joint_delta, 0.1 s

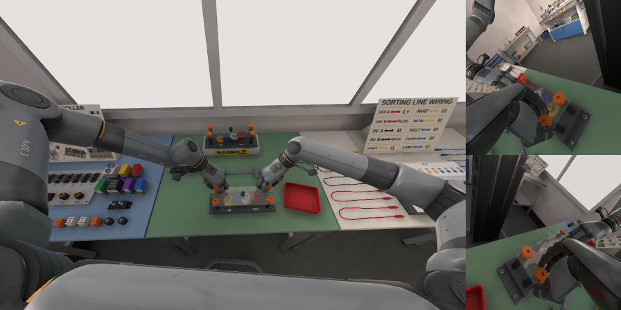R joints 45 60 -64 107 104 -64 -75, 445 -131 899, 1 0 -100, -45 89 0, 31, tips 16 23 124, 26 71 125, 6 71 125, -13 40 66. L joints 87 58 -129 102 -19 27 66, 422 93 900, 2 0 -100, 28 96 0, 20, tips 17 -27 123, 25 -64 124, 6 -64 124, -13 -40 59. Torso joints 756. Base. Camera 125 5 1505, 62 4 -78, 6 -100 0

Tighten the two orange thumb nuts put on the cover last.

R555416480415520322286491t500505500i500495500m500495500r500500501 L520410507392444692377485t500489497i500504499m500503499r500499499 B500500500
